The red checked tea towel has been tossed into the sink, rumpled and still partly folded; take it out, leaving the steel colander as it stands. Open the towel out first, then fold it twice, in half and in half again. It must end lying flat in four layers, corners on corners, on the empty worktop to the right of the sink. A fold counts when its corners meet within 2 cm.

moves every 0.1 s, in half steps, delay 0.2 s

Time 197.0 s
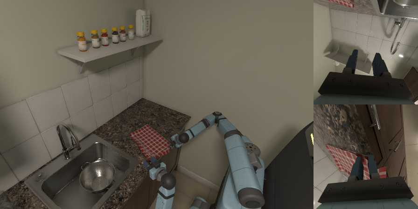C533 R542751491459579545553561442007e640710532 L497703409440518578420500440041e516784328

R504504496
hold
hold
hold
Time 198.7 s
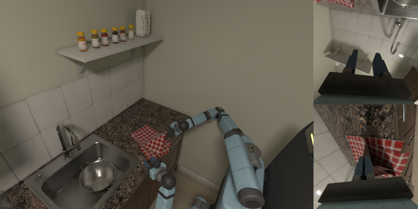C533 R534720500452573549551569448003e640697532 L497703409440518578420500439041e516784328

R478420528509498509500
R478418526509498509500
R480420524509498509500e496468496
R480418526509498509500e498466496
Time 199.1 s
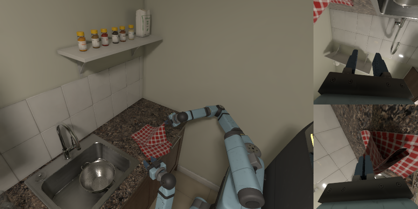C533 R529702506446567551548574453003e639691531 L497703409440518578420500439041e516784328

R480418526509498509500
R480424524509498509500
R485440519507498508500
R491460513504498506500
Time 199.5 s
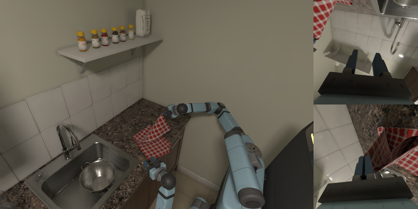C533 R524684511441560554544580459003e637685530 L497703409440518578420500439041e516784328

R494478506
hold
R500500500
hold
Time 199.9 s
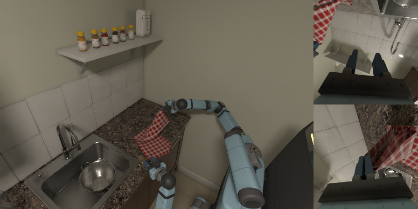C533 R523679513439557555542582461003e636683529 L497703409440518578420500439041e516784328

hold
hold
hold
hold
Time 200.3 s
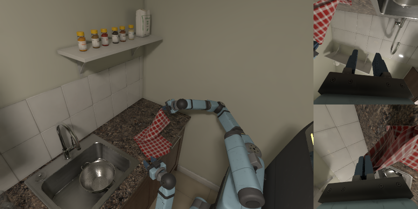C533 R523679513439557555542582461003e636684529 L497703409440518578420500440041e516784328

hold
hold
hold
hold
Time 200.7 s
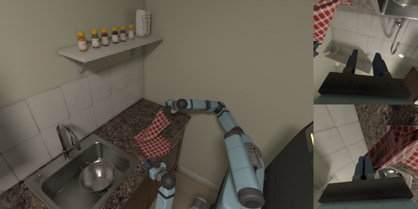C533 R523679513439557555542582461003e636684529 L497703409440518578420500440041e516784328

hold
hold
hold
hold
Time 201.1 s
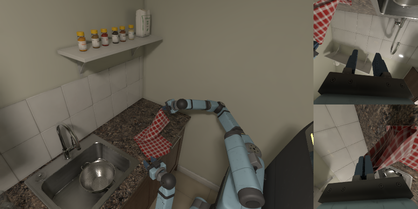C533 R523679513439557555542582461003e636684529 L497703409440518578420500440041e516784328

hold
hold
hold
hold
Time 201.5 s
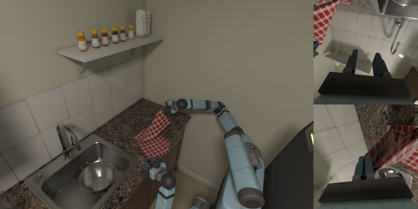C533 R523679513439557555542582461003e636684529 L497703409440518578420500440041e516784328

hold
hold
hold
hold
hold
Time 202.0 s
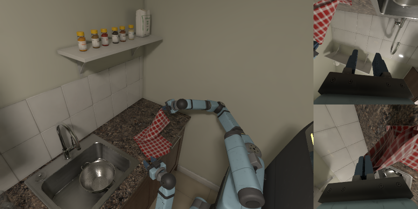C533 R523679513439557555542582461003e636684529 L497703409440518578420500440041e516784328

R495498488504494498500 L509502507500500500530
R490496475508488495500 L519504517500502500500
R485492459512482493500 L532506528498504498500
R480490445515476491500e475480490 L543508537498504498500
R476490440517472489500e473476488 L547510541498506498500
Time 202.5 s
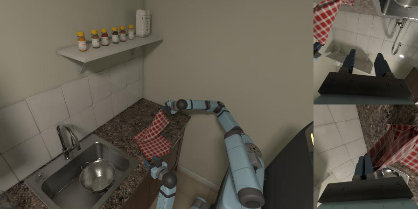C533 R521678508437557553548582469003e634682529 L501704413442518579420500441070e518784331

R475490438517472489500 L549510541498506498500
R475490438517472489500 L549510543498506498500
R476492440517472489500 L549510543498506498500
R475490438517472489500 L549510541496506498500
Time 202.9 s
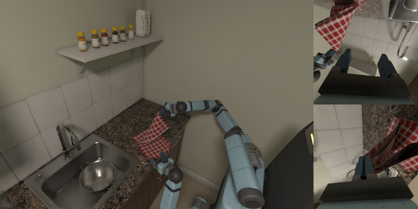C533 R516676494431556547559580491003e627678526 L512706422445520581417500444071e522784339

R477490437517472489500 L549510541496506498500
R477490437517472489500 L547510541498504498500
R478492441517472489500e471476482 L545510539498504498500
R483494455513478491500 L536508531498506498500
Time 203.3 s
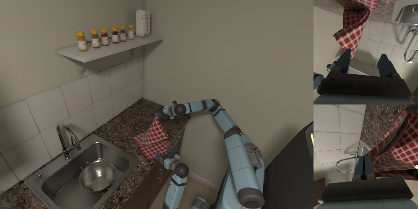C533 R510674481427556539566574515003e620674522 L523708431448523582415500447071e527784347

R490494469508486495500 L526504520
R495498484504492498500 L513502511
hold
R500500500 L500500500
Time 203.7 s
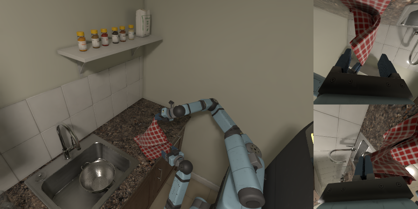C533 R507673473426557534566569528003e616671520 L528709436450524583414500449071e530784351

hold
hold
hold
hold
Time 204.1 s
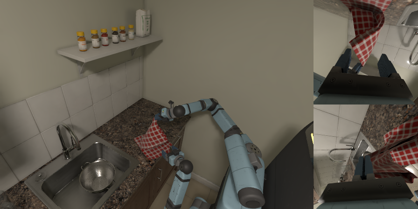C533 R507673473425557534566569528003e616671520 L528709436451524584414500449071e530784351

hold
hold
hold
hold
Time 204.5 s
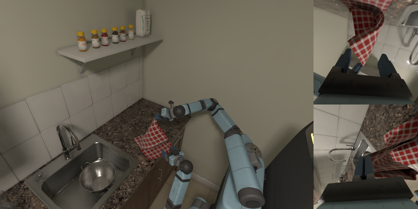C533 R507673473425557534566569528003e616671520 L528709436451524584414500449071e530784350

hold
hold
hold
hold
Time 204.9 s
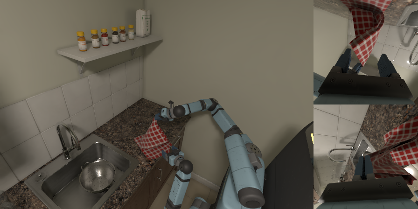C533 R507673473425557534566569528003e616671520 L528709436451524584414500449071e530784350

hold
hold
hold
hold
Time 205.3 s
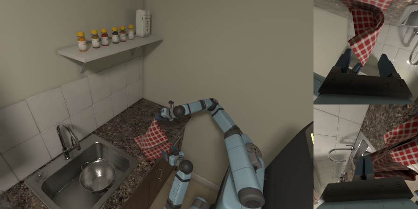C533 R507673473425557534566569528003e616671520 L528709436451524584414500449071e530784350

hold
hold
hold
hold
hold
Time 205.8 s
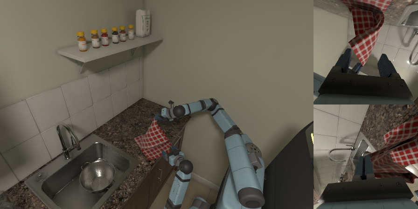C533 R507673473425557534566569528003e616671520 L528709436451524584414500449071e530784350

hold
hold
hold
hold
hold
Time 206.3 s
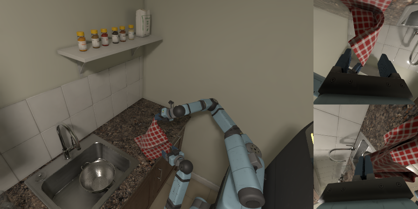C533 R507673473425557534566569528003e616671520 L528709436451524584414500449071e530784350

L505498508500494500504
L511494519500488498500
L520490531500480498500
L527488538498474500500e519474563
L529488542498472500500e521468567
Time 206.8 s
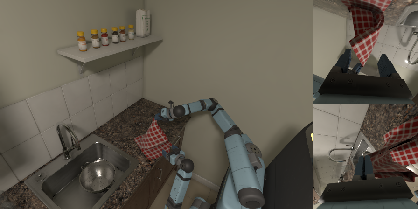C533 R507673473426557534566569528003e616671520 L530709439446525580417501444075e533782357

L527488544498470498500e527468566
L521488547500472498500e525464562
L515488547500474498500e506456554
L505492544498474498500e489448547
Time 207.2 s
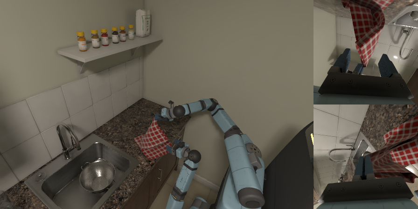C533 R507673473426557534566569528003e616671520 L536706448430526566432500427075e538775371

L499492542498476498500e493454541
L498494534500480498500e498464532
L500496524500488498500e495472520
L499498510500494500500e493486509
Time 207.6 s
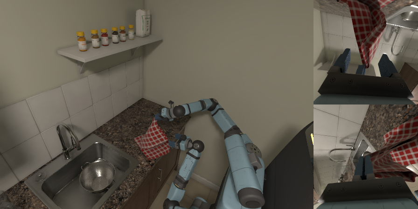C533 R507673473426557534566569528003e616671520 L537704458419527551447500415075e537765380

hold
L500500500
hold
hold
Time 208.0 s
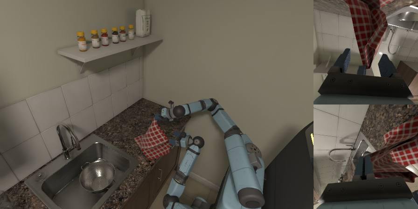C533 R507673473426557534566569528003e616671520 L537704460416527548451501413075e536763381

hold
L496502500500496502500
L494502500500488504500
L490504503502480506500
L488506505503476510500
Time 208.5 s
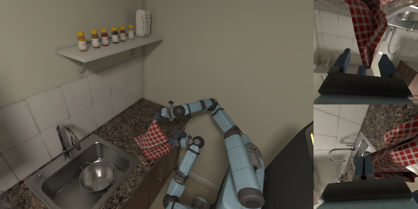C533 R507673473425557534566569528003e616671520 L537704460415527546453500412075e536763382

L482506505503476510500
L478506504503480508500
L472506504502486504500
L468506506500490502500
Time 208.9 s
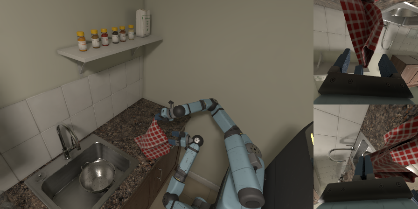C533 R507673473425557534566569528003e616671520 L533705461407520531469499405075e535760383

L466506506500492502500
L468506506500494502500
L474504506500496500500e488494495
L482504503500498500500
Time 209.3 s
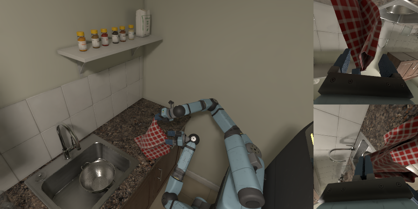C533 R507673473425557534566569528003e616671520 L526706462404518523476500403075e533760382

hold
hold
L500500500500500500460
L500500500500500500460
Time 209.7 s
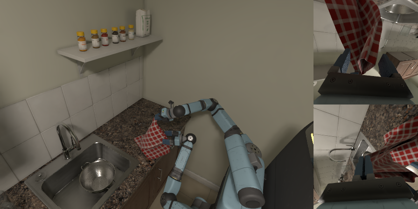C533 R507673473425557534566569528003e616671520 L523707463404518522478499403075e531759382

L500500500500500500460
L502500500500500500466
hold
hold
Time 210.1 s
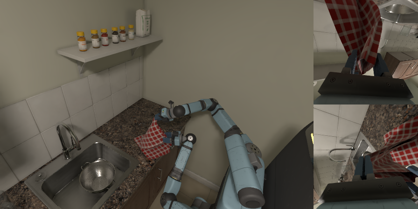C533 R507673473425557534566569528003e616671520 L523707463404518522478499403035e532759382

hold
L500500500500500500494
L500500500500500500490
hold
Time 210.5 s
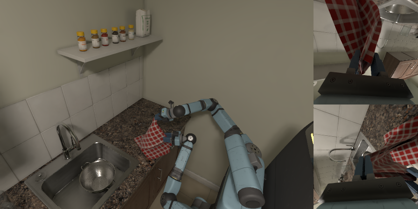C533 R507673473425557534566569528003e616671520 L523707463404518522478499403029e532759382

L500500500500500500509
hold
hold
hold
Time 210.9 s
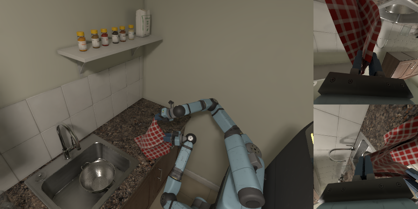C533 R507673473425557534566569528003e616671520 L523707463404518522478499403030e532759382

L500498500500500500490
L500498500500500500490
L500500500500500500490
L500500500500500500490
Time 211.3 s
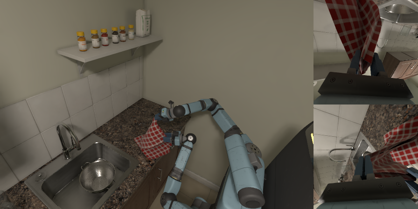C533 R507673473425557534566569528003e616671520 L523707463404518522478499403020e532759382

L500500500500500500491
L500500500500500500495
L500500500500500500495
hold
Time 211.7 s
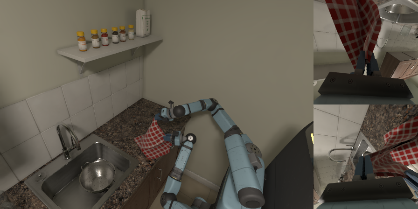C533 R507673473425557534566569528003e616671520 L523707463404518522478499403008e532759382

hold
hold
hold
L500500500500500500490
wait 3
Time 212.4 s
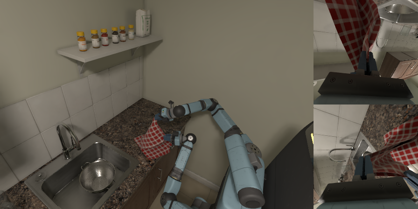C533 R507673473425557534566569528003e616671520 L523707463404518522478499403004e532759382

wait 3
R502498504498502502500 L498498500496504502500
R505494510496504502500 L498494498490508505500
R509492515494506504500 L496490496483514509500
R513490519494508506500 L494486496479520512500
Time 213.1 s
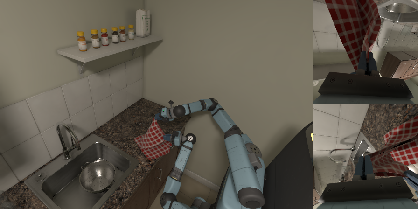C533 R508672474425557534566570526003e617671520 L523706463404517524475496403004e530759381

R514488521494508506500 L492484495477522512500
R514488523492508507500 L492484495475522512500
R514490525492510507500 L490482495475524514500
R516492525492510507500 L490480495475524514500e456482477
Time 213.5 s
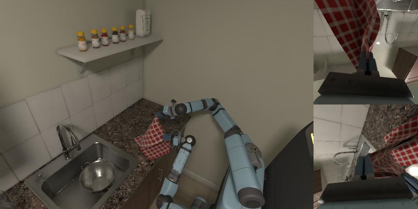C533 R511670479425555536564575519003e621673522 L522703462408514536461476411004e523758377

R518492525492508507500 L487478493475522512500
R520492525492508507500 L487478493475522512500
R520494525492510507500 L487476493475522512500
R518496525492510507500 L485476493475522512500
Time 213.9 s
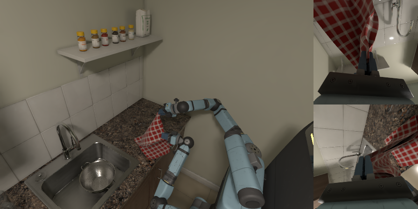C533 R515668484425554538561579510003e625674524 L519698460414513550450456425004e514754372

R520498523493508509500e529504510 L484472495475522514500
R522502522492508507500 L484472497475522514500
R522502522492510507500 L486470497475524512500
R522502520492510507500 L484470497475524512500
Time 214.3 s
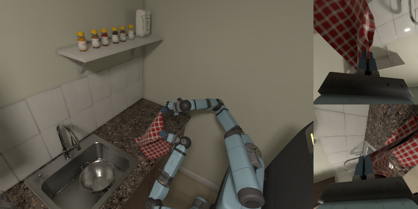C533 R519668490424552540557582502003e631676527 L516692459422516561444438445004e507748368

R519502519492508507500 L484468499475522512500
R519504517492508507500 L486468503475522512500
R519506517492510507500 L486466505475522512500
R519504515492510507500 L486466505475522512500
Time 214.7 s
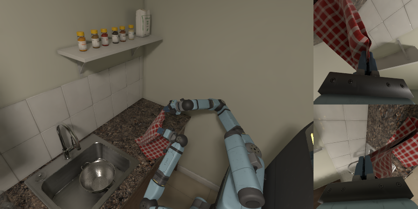C533 R524668494425550542552585493003e636678528 L512686459432522570443424468004e500740365

R517502513492508507500 L488468507477524512500
R517502511492508507500 L491468509477524514500
R515502511493510509500 L491468509475522514500
R513502511493510509500 L493468511475522512500
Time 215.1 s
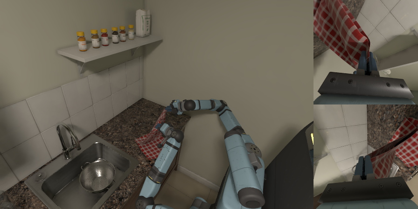C533 R528669497425549545547587484003e640680529 L510679461442529576448415493004e495731363

R513502509492508507500 L493470513475522512500
R513502509492508505500 L495472510477522512500
R509500507494506504500 L494478506481518509500
R506500504496504504500 L496486504486512507500
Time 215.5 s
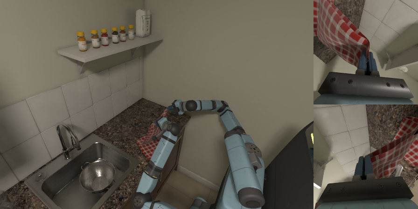C533 R531669499426547547541588476003e643682530 L508672463452539579457411517004e492720363

L498492502
hold
L500500500
hold
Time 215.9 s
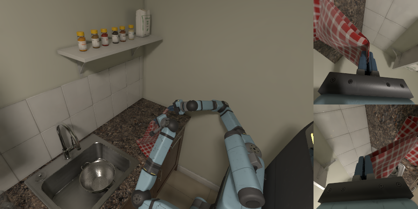C533 R531670499426547548539588474003e643682530 L508670464455542579461411525004e491717363

hold
hold
hold
hold
